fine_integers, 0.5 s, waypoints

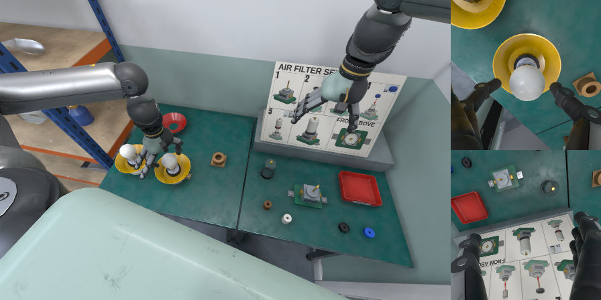R 556 -89 1113, 0 0 -100, 0 100 0, 126, tips 0 -75 145, 23 74 147, 0 74 147, -23 74 147. L 373 354 928, 0 0 -100, 87 -50 0, 69, tips 0 44 145, 23 -101 130, 0 -43 147, -23 -102 129. Base. Camera 122 29 1491, 53 21 -82, 37 -93 0
55648,-8935,111310,-6,-31394,44,12610,0,-7532,14508,2303,7366,14673,0,7366,14673,-2303,7366,14673,37252,35399,92810,27183,15684,2,6913,0,4393,14478,2303,-10145,13016,0,-4289,14685,-2303,-10239,12943,0,0,0

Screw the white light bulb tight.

55643,-8936,111293,-6,-31386,39,12610,0,-7528,14510,2303,7360,14675,0,7360,14675,-2303,7360,14675,37284,35111,92711,15816,27108,-11,6999,0,4433,14477,2303,-10252,12994,0,-4310,14690,-2303,-10246,12962,10,-4,-5
